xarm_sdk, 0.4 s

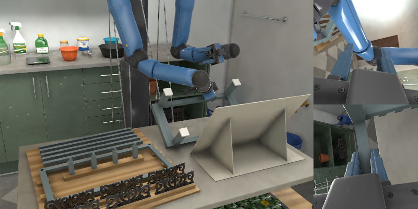R 396 140 994, -39 70 -59, 76 -12 -64, 21. L 349 94 1182, 9 -100 -3, -44 -6 90, 46. Base. Camera 1411 -827 1492, -78 50 -37, 53 85 2
right.set_servo_cartesian([395.5, 140.3, 994.1, -132.6, -29.0, 53.1])
right.set_gripper_position(189)
left.set_servo_cartesian([349.1, 93.5, 1182.4, 91.7, -26.4, 4.2])
left.set_gripper_position(418)
base.move(0.0, 0.0, 0.0)

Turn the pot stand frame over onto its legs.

right.set_servo_cartesian([425.1, 123.4, 1028.1, -117.6, -19.5, 45.1])
right.set_gripper_position(4)
left.set_servo_cartesian([349.3, 83.3, 1130.0, 82.6, -25.0, 13.4])
base.move(0.0, -0.1, 0.0)
